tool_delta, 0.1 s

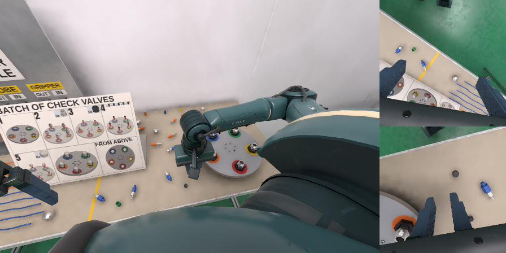R 12 452 249, 0 100 0, -98 0 -21, 24. L -295 267 59, 0 100 0, -83 0 -56, 110. Base. Head -34 45. Camera 533, 0 70 71, 100 0 0

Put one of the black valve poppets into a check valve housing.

R513520525500500500500 L500500500 B500500500
